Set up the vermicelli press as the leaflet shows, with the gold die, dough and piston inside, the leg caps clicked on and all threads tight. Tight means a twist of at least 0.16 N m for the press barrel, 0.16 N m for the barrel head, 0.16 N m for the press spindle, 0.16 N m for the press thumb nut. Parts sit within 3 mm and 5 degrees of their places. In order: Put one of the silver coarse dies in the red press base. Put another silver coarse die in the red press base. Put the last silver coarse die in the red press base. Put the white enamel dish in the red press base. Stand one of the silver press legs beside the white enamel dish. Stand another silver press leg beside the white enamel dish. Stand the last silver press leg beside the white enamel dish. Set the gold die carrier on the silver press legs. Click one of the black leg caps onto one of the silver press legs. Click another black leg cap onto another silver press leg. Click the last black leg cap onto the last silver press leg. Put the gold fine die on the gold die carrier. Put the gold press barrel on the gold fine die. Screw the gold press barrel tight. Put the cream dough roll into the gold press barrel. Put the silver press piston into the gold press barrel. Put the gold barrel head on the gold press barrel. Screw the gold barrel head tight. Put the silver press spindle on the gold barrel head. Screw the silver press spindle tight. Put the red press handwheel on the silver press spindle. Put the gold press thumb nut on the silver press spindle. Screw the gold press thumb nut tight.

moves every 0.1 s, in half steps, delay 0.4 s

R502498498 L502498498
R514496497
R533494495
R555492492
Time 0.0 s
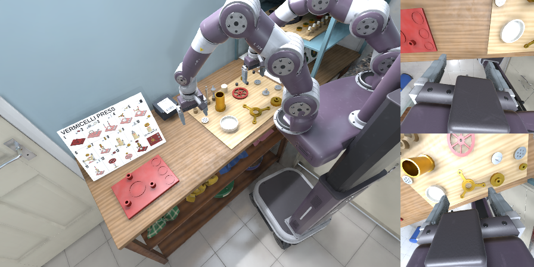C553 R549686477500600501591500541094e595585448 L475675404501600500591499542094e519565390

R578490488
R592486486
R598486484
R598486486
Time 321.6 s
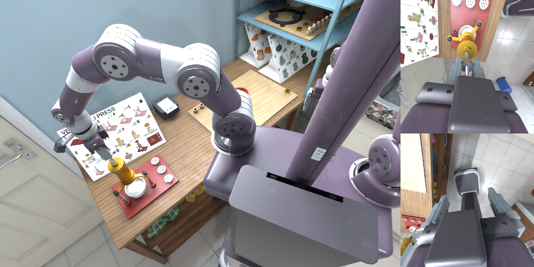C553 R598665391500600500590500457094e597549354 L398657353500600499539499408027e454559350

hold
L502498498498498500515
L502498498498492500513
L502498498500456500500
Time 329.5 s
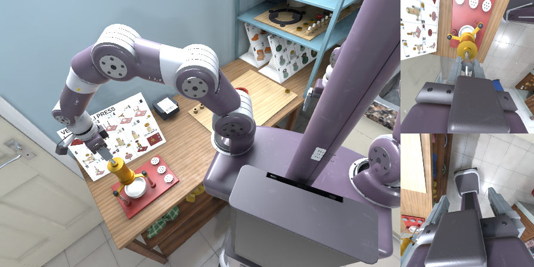C553 R598664391500600500590500457094e597549354 L398658353500600499548499412027e453559350

L502498498500500500500
hold
hold
L502498498498500500514
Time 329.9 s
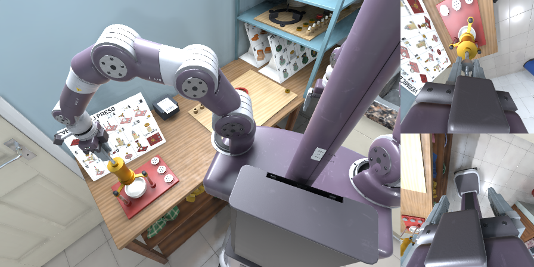C553 R598664391500600500590500457094e597549354 L398658353500600499513499401027e453559350

L502498498498500500513
L502498500500500500500
L502498500
L502498498500492500500
L502498498500456500500
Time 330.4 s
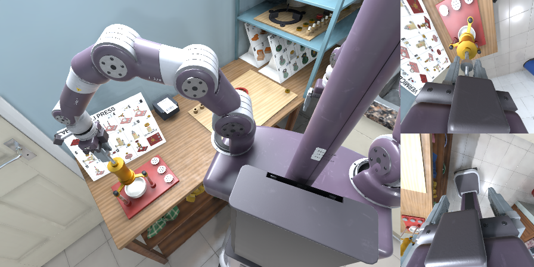C553 R598664391500600500590500457094e597549354 L398658353501600498513498401040e453559350

L502498498500418502500
L502498500500400502500
L504498500500398502500
L502498500500398502500
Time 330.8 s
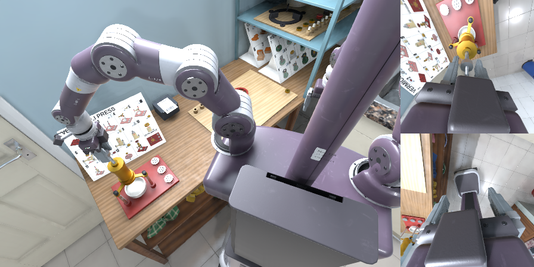C553 R598664391500600500590500457094e597549354 L398658353501600499535499406040e453559350

L502498498500398500500
L502498498502398500500
L502498498500398502500
L502498500500398502500
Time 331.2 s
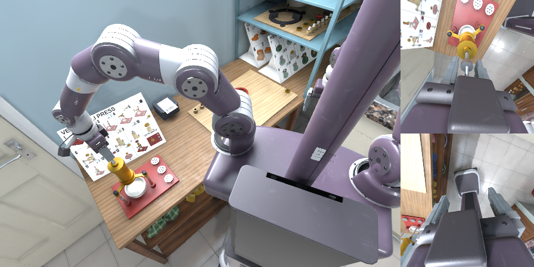C553 R598664391500600500590500457094e597549354 L398658353500600499586499450040e453559350

L502498500500398502500
L502498498500398500500
L504498500502398500500
L502498500502398502500
